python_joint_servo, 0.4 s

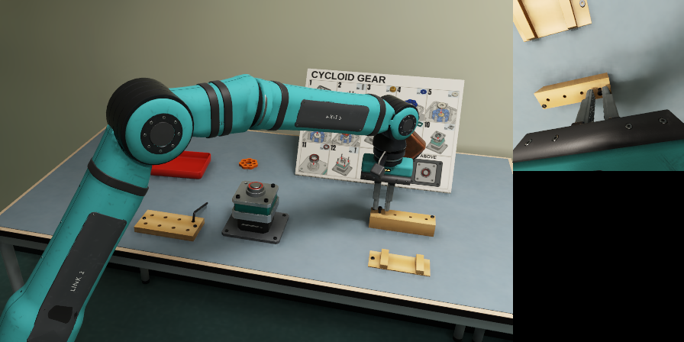R joints 53 29 78 0 74 -47, 588 -687 60, 0 0 -100, 10 99 0, 15. Camera -499 -557 749, 86 14 -49, 15 -99 -1
arm.servo_j([0.917, 0.498, 1.357, 0.005, 1.284, -0.815])
arm.gripper.move(0.015)

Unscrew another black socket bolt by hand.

arm.servo_j([0.917, 0.493, 1.340, 0.005, 1.304, -0.770])
